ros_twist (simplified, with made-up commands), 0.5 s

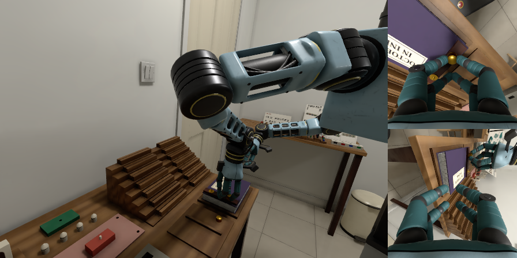R 406 32 90, -25 85 -47, -13 45 88, 12, tips 18 -14 131, 19 14 131, -19 14 131, -19 -14 131. L 278 258 64, 4 7 -100, -89 45 0, 11, tips 19 13 130, 19 -14 131, -19 -4 130, -19 5 130. Base. Camera -101 684 454, 78 -56 -28, -56 -83 8

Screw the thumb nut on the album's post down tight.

right_twist: {linear: {x: 0.000, y: 0.000, z: 0.000}, angular: {x: 0.00, y: 0.00, z: 0.00}}
right_gripper: {position: 0.012}
right_thumb: {thumb_x: 0.000, thumb_y: 0.000, thumb_z: 0.000}
right_index: {index_x: 0.000, index_y: 0.000, index_z: 0.000}
right_middle: {middle_x: 0.000, middle_y: 0.000, middle_z: 0.000}
right_ring: {ring_x: 0.000, ring_y: 0.000, ring_z: 0.000}
left_twist: {linear: {x: 0.000, y: 0.000, z: 0.000}, angular: {x: 0.00, y: 0.00, z: -0.03}}
left_gripper: {position: 0.000}
left_thumb: {thumb_x: -0.001, thumb_y: 0.028, thumb_z: 0.021}
left_index: {index_x: 0.002, index_y: -0.036, index_z: 0.041}
left_middle: {middle_x: 0.000, middle_y: -0.032, middle_z: 0.043}
left_ring: {ring_x: 0.000, ring_y: 0.032, ring_z: 0.043}
cmd_vel: {linear: {x: 0.000, y: 0.000}, angular: {z: 0.000}}
